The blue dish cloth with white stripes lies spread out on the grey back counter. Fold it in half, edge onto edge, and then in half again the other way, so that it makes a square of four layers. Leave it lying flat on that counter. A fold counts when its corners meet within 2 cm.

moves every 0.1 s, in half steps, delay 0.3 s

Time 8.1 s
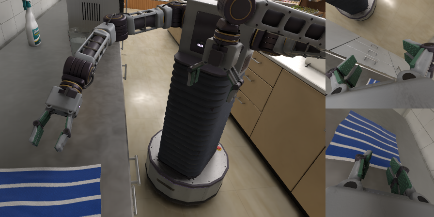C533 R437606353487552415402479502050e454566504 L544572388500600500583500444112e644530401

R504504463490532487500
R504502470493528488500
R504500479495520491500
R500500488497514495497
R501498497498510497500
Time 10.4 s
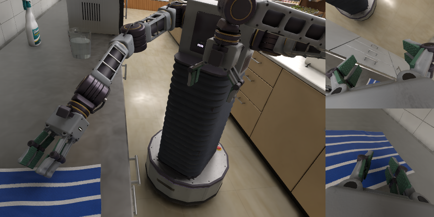C533 R438609338464547420409500541044e477568483 L544572388500600500583500444112e644530401

hold
R502504508
R502512508
R503522507
R501526506
R502524508
R503518509
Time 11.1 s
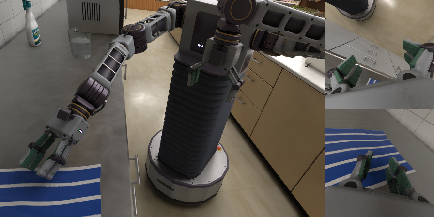C533 R438612338464548420409500541044e478569483 L544572388500600500583500444112e644530401

R503512509
R503512509500500500500
hold
R502512511
hold
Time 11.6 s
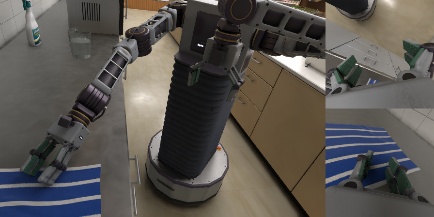C533 R438617337464547419409500540044e483571481 L545572389500600500583500444112e644530401

hold
R502512516
R500510524 L499498502500500500495
R499510538
R496510548
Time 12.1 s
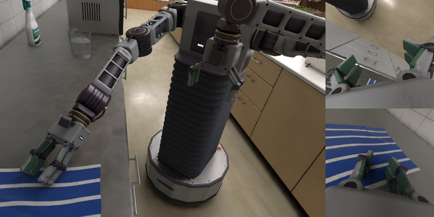C533 R438617338464546419408500540044e483572481 L545572388500600500583500444112e643530401

R494510552
R495510557 L499496504500500500494
R496510567e442504557
R493510575 L501498503500500500494
R492510584
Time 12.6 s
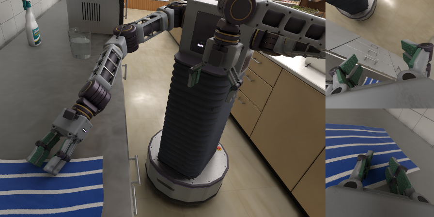C533 R437616347464546419409500541044e467573492 L544572388500600500583500444105e643530401

R492510594 L499498502
R489510601 L499496502498500499494
R490510604e453498587
R490510604 L499498502500500500494
R490510604
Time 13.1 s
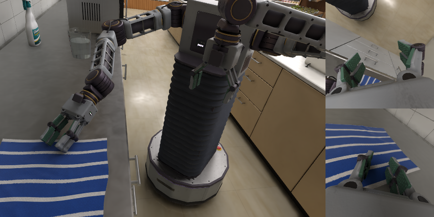C533 R436616368464546419409500541044e450575512 L544572388500600500583501444093e644530401

R490510607 L501498503500500500494
R490510607
R490510607e483484590 L501496503500500500494
R490510604 L500496500
R492510598 L500498500500500500491
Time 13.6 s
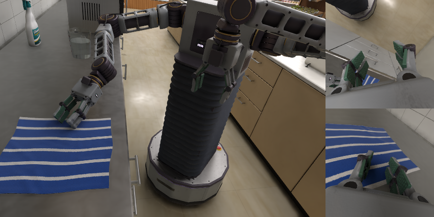C533 R433616396464546419409500540044e440574539 L544572389500600500583500444078e643530401

R493510589
R495508572 L502498501500500500496
R496508548
R498498528
R500480514
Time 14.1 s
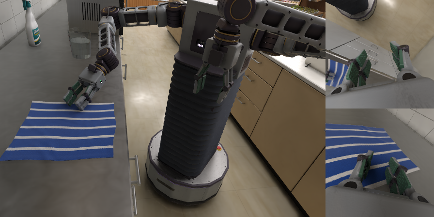C533 R431616422464546419408500540044e437569567 L544572389500600500583500444060e643530401

R503460507501498498500 L497500501497500501500
R506442502501496498500 L494500501
R514450505504490501500 L482506498495500504497
R522466507506478502500 L463516490490500508500
R528484509508470503500e499470516 L446524483486500510495
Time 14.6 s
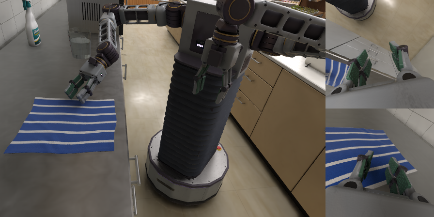C533 R430611426465547419408500540044e437567571 L543572388500600499583500444060e643530401

R529492510509466501500e499474512 L436528483482500512500
R531494511509466501500e500482510 L436528483482502512500
R530496513508468503500e500486510 L444526484482502512500
R529494510506470502500e499486504 L445522485484500513496
R529498510507470500500 L445524485485500512500
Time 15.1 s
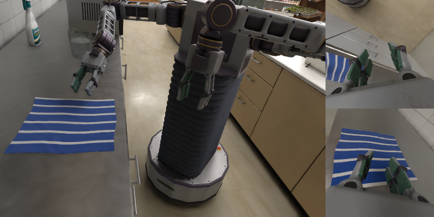C533 R437605428484552416401497516044e437560575 L530578385492599488583500444055e636531400

R528496509509470501500 L446524483485500512500
R529496510508468503500 L444524484484500513500
R532496510508468503500 L444524484484500513500
R534496511509466501500 L441526484482502512496
R535496512509464501500 L437528482481502514500
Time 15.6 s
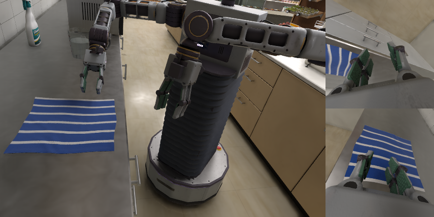C533 R444605431508558419401495487044e437557577 L514586380482595474582500443051e626533400

R535496512509464501497 L436528481481500514500
R537494510509464501497 L436528481481500514500
R535494512508464503500 L435526482481502514496
R535496512509464504500 L436528481481502514500
R533496512511464502500 L436528481481500514500
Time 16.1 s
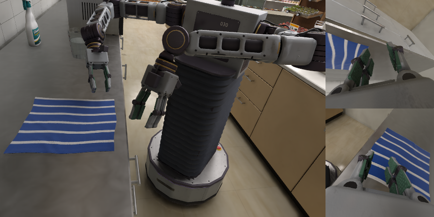C533 R453605434532565431411496455041e437557575 L496594375472587460582500443047e615537400

R533496512509464501500 L436526481481500514500
R529496510508470503500e495496461 L447522486485502512500
R523496508506478502500 L463514490489502509500e461514512
R515494506503486502500 L480506494493500507497
R508496503 L494498498495500504497
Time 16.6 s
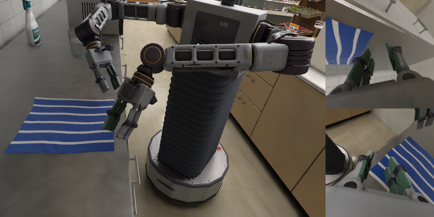C533 R461605437551570450431499428041e436558568 L478603369463576447582500443043e601542403

R502496501500500500500 L502498501
hold
hold
hold
hold
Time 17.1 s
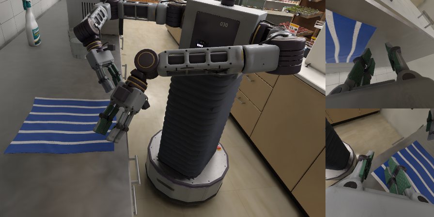C533 R463604438554572456437500422041e435557564 L473604368460572443582500442040e596544404

hold
R504496501
R506496502 L506494502
R506494502
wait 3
R503506502 L503506502
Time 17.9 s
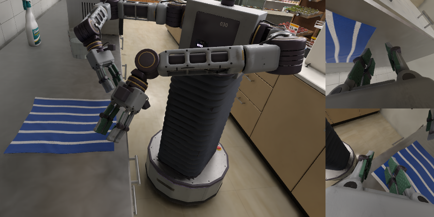C533 R464604438554572456437500422041e435557564 L474604368460572443582500442040e596544404

R504516505 L504514505
R503530509 L504528508
R503538509 L504534508
R503536507 L503534507
R503532507 L502528504
